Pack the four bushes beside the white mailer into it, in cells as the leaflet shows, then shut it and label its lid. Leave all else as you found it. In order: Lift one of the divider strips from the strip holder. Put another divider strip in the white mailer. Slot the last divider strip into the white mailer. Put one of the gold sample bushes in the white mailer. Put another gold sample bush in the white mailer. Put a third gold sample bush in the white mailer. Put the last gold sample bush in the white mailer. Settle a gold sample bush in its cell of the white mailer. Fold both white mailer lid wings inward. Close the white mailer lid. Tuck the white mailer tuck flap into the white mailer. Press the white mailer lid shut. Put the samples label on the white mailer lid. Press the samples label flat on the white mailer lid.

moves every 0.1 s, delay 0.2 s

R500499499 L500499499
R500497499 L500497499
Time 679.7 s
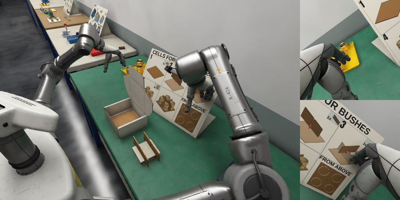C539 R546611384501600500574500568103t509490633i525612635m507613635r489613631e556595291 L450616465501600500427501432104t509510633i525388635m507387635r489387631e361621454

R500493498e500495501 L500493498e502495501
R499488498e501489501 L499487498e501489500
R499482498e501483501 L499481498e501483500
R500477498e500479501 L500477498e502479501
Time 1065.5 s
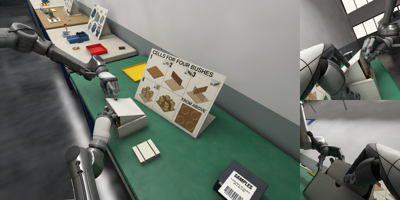C539 R456632385519542589510409541000t518547634i518558636m507549567r489547560e478614248 L450631413523578441438558552045t512491634i516406636m507453581r489457571e353567442

R498499499t501513495 L499502498500500499500
R497499498t501513496 L498503498501500498500
R493498496t501512496 L498503498502500497500i501508500
R490496493t501513495 L498503498502500497500
R486494487t501511495i502487495 L497504498503500496500
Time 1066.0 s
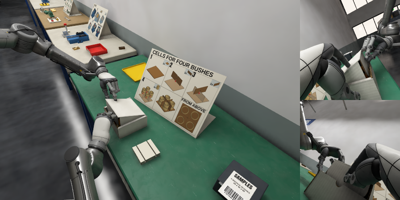C539 R455632384519542589510409541000t518547634i518558636m507549567r489547560e478614248 L450632413524578442439559553044t512491634i517407636m507453581r489457571e353568442

R485493480500501500500t501511496m500500501 L497506498504500495500
R501491471500503500500t501512495i503485494 L496509498503500495500i500505500
R521490464499506500500t501512496 L496512498502500497500i500504500
R533491461499507500500t501512496 L496514497i500503500
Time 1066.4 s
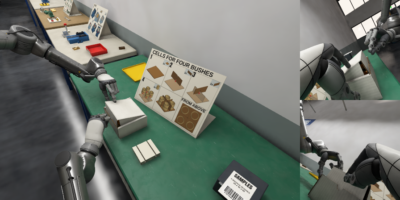C539 R450630378520542588510409541000t518547634i518558636m507549568r489547560e476614244 L450634413529578445442560555043t512491634i517410636m507453581r489457571e351570442

R537492461500508500500t501512496m500500499 L497514497
R539494462500508500500t501512495 L498512498i500502500
R539496462499508500500t501512495 L498510499
R540498464499508500500t501512495 L498506499i501501500
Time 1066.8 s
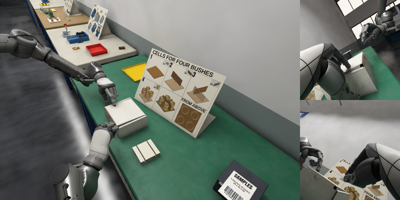C539 R464627362529543585515410541000t518548634i519558636m507549568r489547560e478605229 L449640412530578446443561556043t512491634i516410636m507453581r489457571e350574441

R541501466500508501500t501512496 L499501499i501501500
R542503467500508501500t501512496 L497490502
R542503468499508500500t501512496 L495479506i500501500
R543503468499509500500t501512495 L498470510501499499500i500499500
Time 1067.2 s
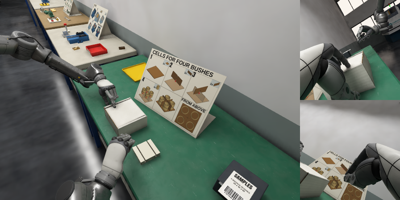C539 R482627347536545582520411540000t518548634i519558636m507549567r489547560e481593217 L448642412530578446443561556043t512491634i517409635m507453581r489457571e350575440

R543505468499509500500t501512495e505479489 L505468511502499498500i499498500
R543506468499509500500t501512495e505479491 L521470509504498497500i500498500
R544505468499508500500t501512496 L536475506506497496500
R544505468499508500500t501512496 L539480503506496495500i500499500
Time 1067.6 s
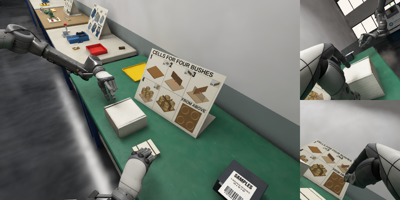C539 R500629333545546576525411539000t518548634i519559636m507549567r489547560e482582210 L450630416532579448444560557043t512491634i516409635m507453581r489457571e348569443

R544505467499509500500t501512496 L532485502505496496500
R543505468499509500500t501512495 L518491501
R542504468499509500500t501512495 L505496501502499499500
R542504469499508500500t501512495e504489499
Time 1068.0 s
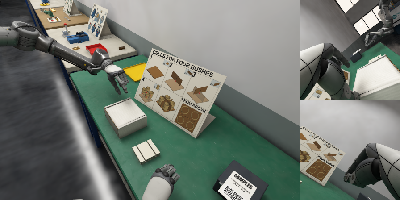C539 R519631320553548570530412537000t518548634i519559636m507549567r489547560e483574206 L465623418539581456444559558044t512491634i516408635m507453581r489457571e356565442

R543504469499508500500t501512496e505491501
R543505469499509500500t501512496e504494501
R543505469499509500500t501512496e503496501 L499499499
R537503474499507500500t501512495e503498502
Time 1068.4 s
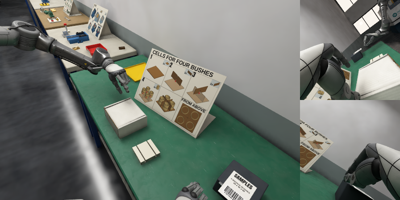C539 R537633307559549564534413535000t518548634i519559636m507549567r489547560e485568205 L465623418539581457444558559044t512491634i516408635m507453581r489457571e357565442

R528502480500506500500t501512495e503499502
R515501488500504500500t501512495e502501502 Le503498500
R505499495t501512495e501501501
Rt501512496
